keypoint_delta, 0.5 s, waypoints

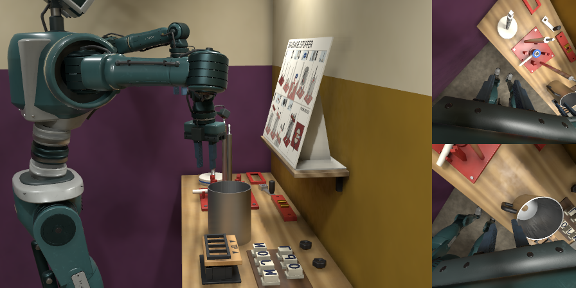R -32 327 1326, 3 100 4, 86 0 -52, 32. L -129 154 1710, 0 100 0, 62 0 -78, 40. Base. Camera 1326, 0 20 98, 100 1 0

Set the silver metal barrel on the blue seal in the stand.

R515519466491499486494500493 L500500500 B500500500
